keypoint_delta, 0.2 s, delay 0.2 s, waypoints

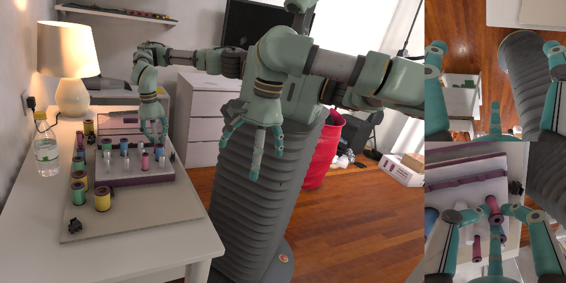R -147 448 853, 22 98 -2, 94 -21 -28, 19, tips 0 -17 146, 15 9 147, -15 9 147. L 135 285 523, 0 100 0, -82 0 57, 142, tips 0 82 147, 71 -41 147, -71 -41 147. Base. Camera 553, 6 45 89, 99 -14 0

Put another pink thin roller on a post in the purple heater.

R497471501492501503507498498t500497500i503502500m497502500 L501500500499499500499499500 B500500500
